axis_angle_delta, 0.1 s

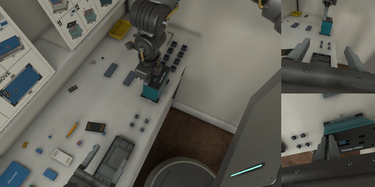R 445 -168 966, 0 0 -100, 11 -99 0, 6. L 381 135 983, 12 -98 -14, -99 -12 0, 84. Base. Camera 239 205 1585, 27 -43 -86, -83 -56 2

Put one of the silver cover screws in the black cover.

right position: 0.0 0.0 0.0; rotation: 0.00 0.00 -1.00 19.0; gripper: 0.5
left position: 0.0 0.0 0.0
base: 0.0 0.0 0.0
